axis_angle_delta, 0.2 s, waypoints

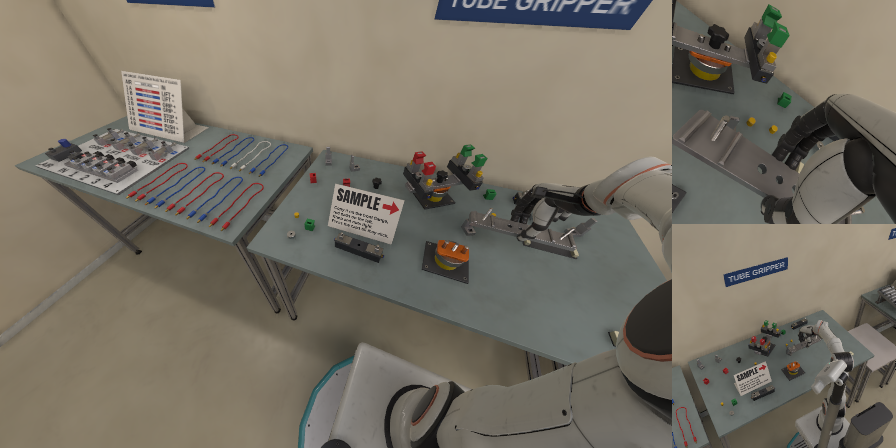R 605 -158 145, 1 -2 -100, 100 0 1, 44, tips 21 33 176, 33 98 178, 9 98 178, -14 61 80, -31 59 72. Base. Camera 14 185 643, 61 25 -76, 38 -93 0

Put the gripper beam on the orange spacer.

position: -3.7 5.4 1.3; rotation: 0.51 0.81 0.28 1.0; gripper: 2.9; thumb: 0.2 2.9 -0.7; index: -0.2 -1.5 -0.4; middle: -0.1 -1.3 -0.5; ring: 0.0 0.0 0.0; little: 0.1 0.0 0.0
